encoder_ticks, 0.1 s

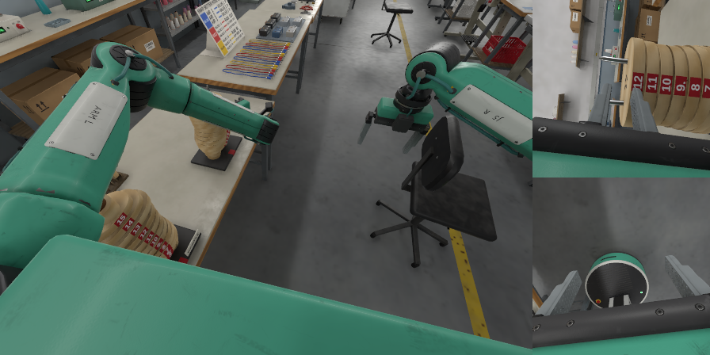R joints 82 41 -74 98 -95 101 -120, 611 -210 1054, 0 1 -100, -9 -100 -1, 110. L joints 95 20 -129 84 -149 109 40, 733 307 1013, 52 85 -7, -6 -5 -100, 26. Torso joints 674. Base. Camera 130 16 1456, 59 13 -80, 22 -98 0
2981,2515,1204,3159,972,3196,685,110,3124,2281,575,3008,347,3291,2504,26,674,0,0,2048

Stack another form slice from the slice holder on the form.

2981,2515,1204,3159,971,3196,685,110,3180,2376,588,3166,371,3276,2489,26,674,0,0,2048
